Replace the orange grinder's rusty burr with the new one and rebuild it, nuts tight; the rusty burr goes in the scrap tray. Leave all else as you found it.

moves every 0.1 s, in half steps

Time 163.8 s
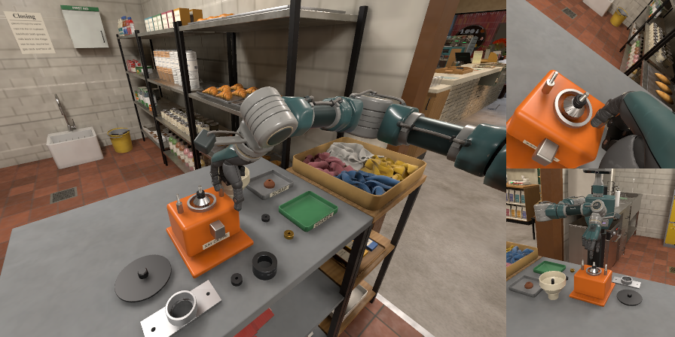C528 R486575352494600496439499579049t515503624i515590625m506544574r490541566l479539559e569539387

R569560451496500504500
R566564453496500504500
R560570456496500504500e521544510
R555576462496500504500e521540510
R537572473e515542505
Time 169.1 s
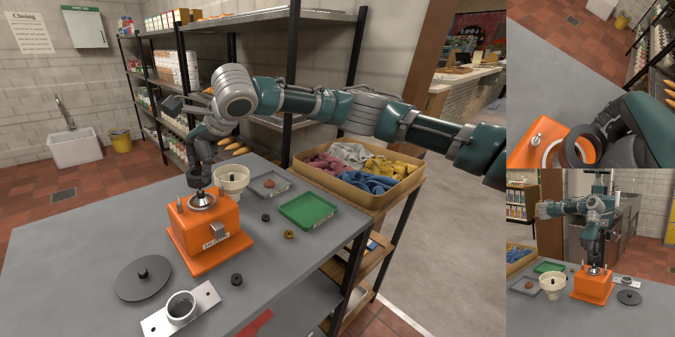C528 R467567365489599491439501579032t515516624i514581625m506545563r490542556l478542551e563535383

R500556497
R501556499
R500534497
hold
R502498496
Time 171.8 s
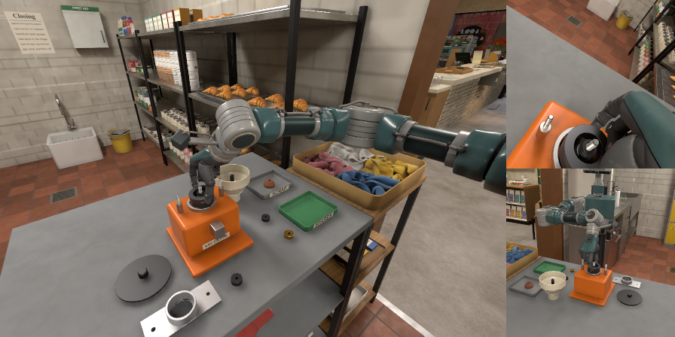C528 R467580364487599490439500579032t514517624i514581624m506545563r490543556l478542551e565544384

R502508496
R502510496
R500508497
R500502497500500500500
hold
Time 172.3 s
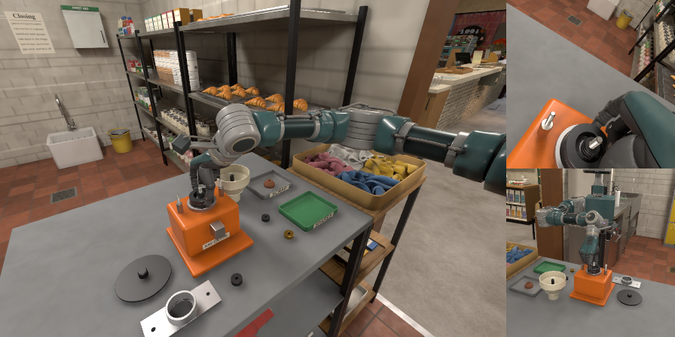C528 R467582364487599490439500579031t514518624i514582624m506545563r490543556l478542551e565545384

hold
Rt503525494i504468494
R500500497t500502500i500497500
R500498497t500499500i500501500
Rt499500500i500502500
R502496496t500499500i500502500
R502492496t500499500i500502500
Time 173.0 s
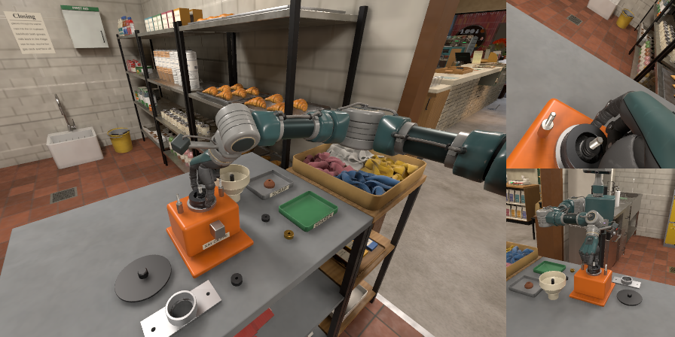C528 R467582364487599490439500579036t514514624i514585625m506545563r490543556l478542551e565545384

R500482497t500491499i500507500m500499504r500499502l500499501
R502468496t501487500i501511501m500498507r500500504l501498505
R510450496501500499500t501490500i501508500m500499508r500499505l500498504
R521438496502500496500i501501500m500500506r500499503l501498504
R542446498503500494500i500496500m500500505r501497504l501499504
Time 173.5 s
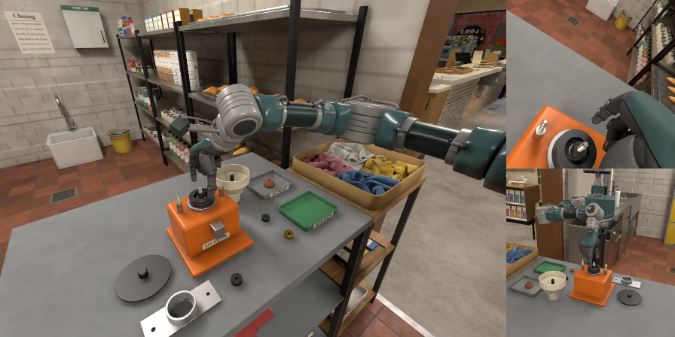C528 R470572364488599491439500579051t515503624i515594625m506543571r490542561l478540555e565540384

R565466499t500501500i500496500m500500503l501499504e538476525
R585490499504500496500r500499503l500500503
R598510498504500496500t500505500i500497500r500501503
R598528498503500494500t500510500i500492500
R595542498504500493500t500513500i500487500
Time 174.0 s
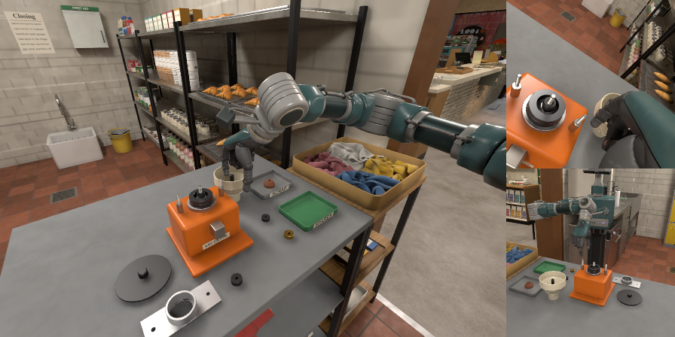C528 R492570365491599494439500579043t515507624i515588625m506543574r490540566l478539559e580539393

R592552498504500493500t500512500i500487500
R588556496503500494500t500504500i500495500
R584562498502500493500t501519497i502482497m500500498r500500498l501500498e562522518
R578570498504500493500t500501500i500497500m500500501r499500500l501500500
R569576497504500493500m500500501
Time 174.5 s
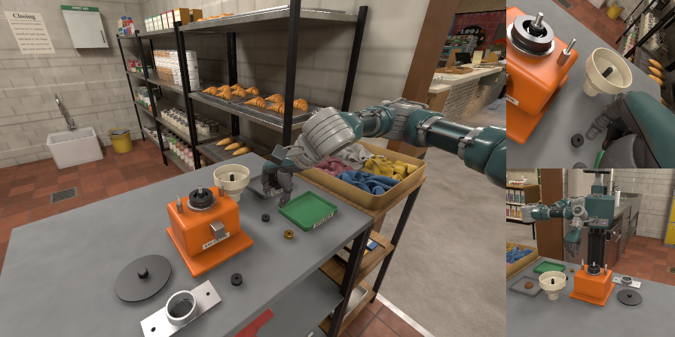C528 R515586365497600498439500579014t515526623i516567624m506543573r490541565l479539558e596545399

R558582497503500494500t499494502r500500501l500500501
R540576498503500494500t500499501
R521564496
R507536496
R503512497501500499500
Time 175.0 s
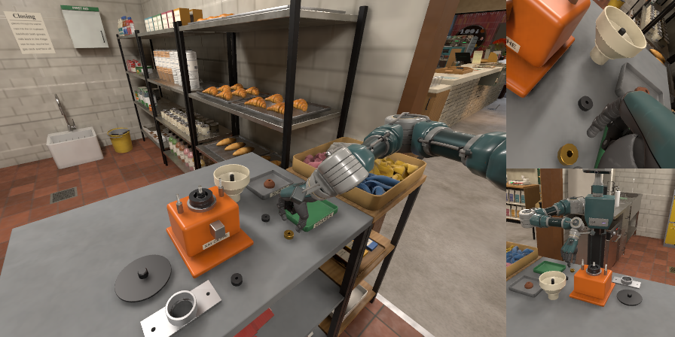C528 R524603365500600499439501579023t515521625i515573625m506543574r490541566l479539559e603554400

hold
R500498497
hold
hold
R496510496
R493520493
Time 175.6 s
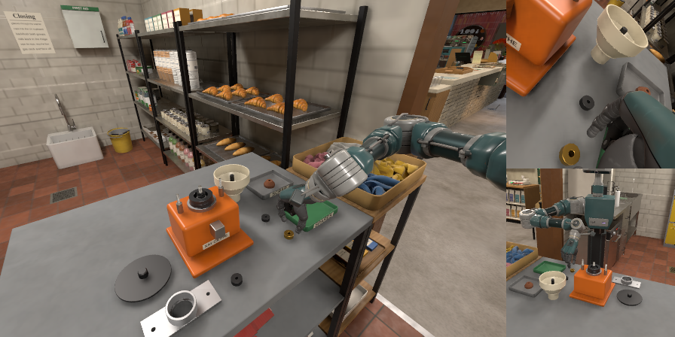C528 R524605365501600500439500579023t515521625i515573625m506543574r490541566l479539559e603555399

R494530494e496508498
R499532496
R500528497
R502522496
R500512497
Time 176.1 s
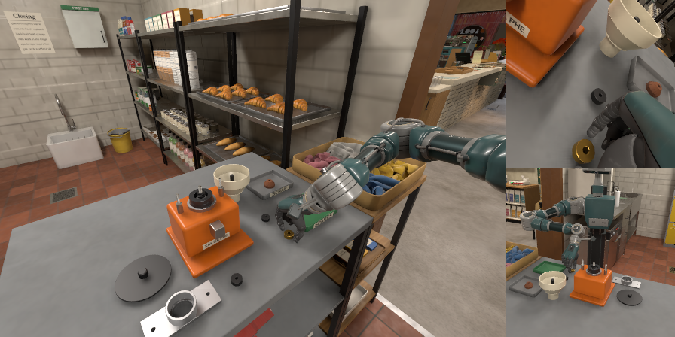C528 R523612364501600500439501579023t515521625i515573625m506543574r490541566l479539559e602558399

R500504497
hold
Rt500504500i500498500
Rt500506500i500493500
Rt500506500i500489501
Rt500505500i500496500
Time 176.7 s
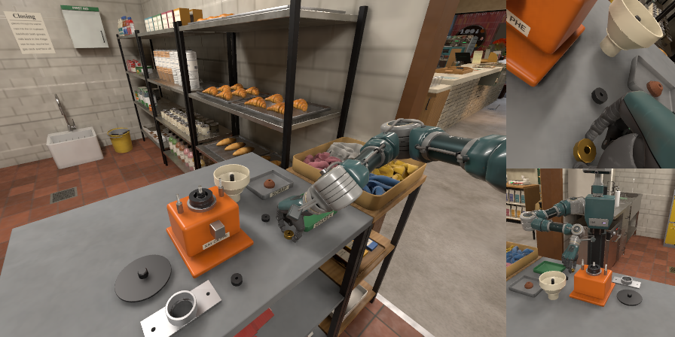C528 R523612364501600500439500579014t515526625i515566626m506543574r490541566l479539559e602558399

Rt500505500i500495500
Rt500503499i501495499
Rt501508497i502487497m500500498r500500498l500500499
Rt501515495i503482494m500500497r500500497l501500497
Rt502518495i503482494m500500497
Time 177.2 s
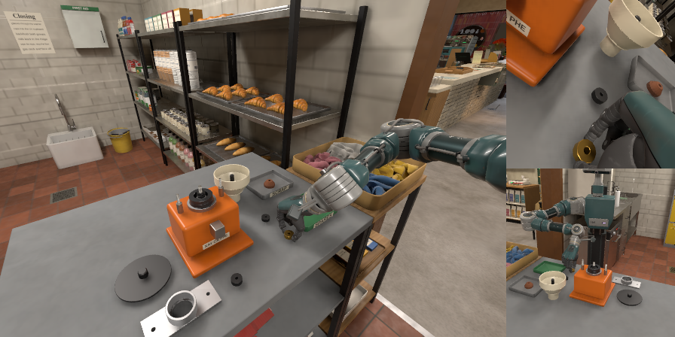C528 R523612364501600500439500579011t515527624i516563625m506543572r490541564l479539558e602558399

Rm500500497r500500497l501501497
Rm500500497r500500497l501500497
Rm500500497
Rm500500497r500500497l500500498
R500494497
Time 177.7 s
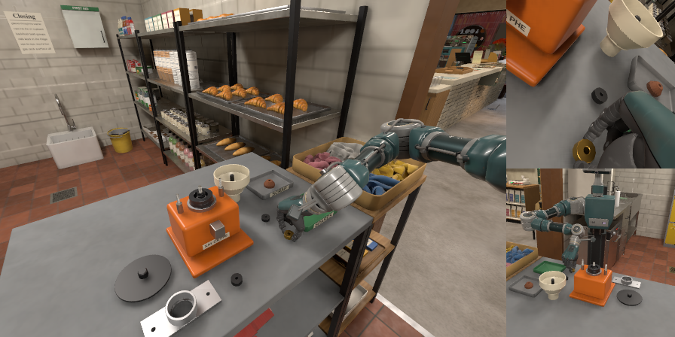C528 R523612364501600500439500579011t515528624i517563625m506544568r491540560l479539554e602558399

R497474497m500500497r500500497l500501498
R493448498
R479424498m500500497r499501498
R462410498m500501498l500501499e466452499
R442408497
